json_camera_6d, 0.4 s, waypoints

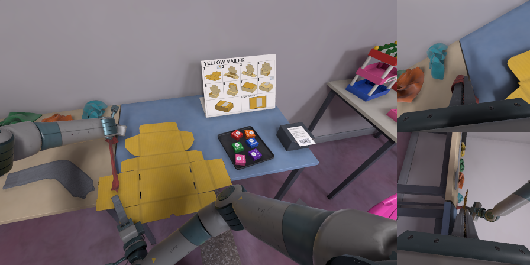R -307 251 713, -56 -63 54, 9 -69 -72, 3. L -427 -14 957, -32 1 95, 94 15 31, 3. Base. Camera 1513, 0 -69 -73
{"right": {"position": [-0.307, 0.251, 0.713], "rotation": [-0.825, 0.352, -0.443, 0.091, -0.690, -0.718], "gripper": 0.003}, "left": {"position": [-0.427, -0.014, 0.957], "rotation": [0.141, -0.988, 0.062, 0.938, 0.153, 0.311], "gripper": 0.003}, "base": [0.000, 0.000, 0.000]}

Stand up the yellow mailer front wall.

{"right": {"position": [-0.303, 0.266, 0.705], "rotation": [-0.824, 0.350, -0.447, 0.081, -0.706, -0.703], "gripper": 0.000}, "left": {"position": [-0.437, -0.034, 0.967], "rotation": [0.157, -0.986, 0.064, 0.940, 0.169, 0.297], "gripper": 0.000}, "base": [0.000, 0.000, 0.000]}
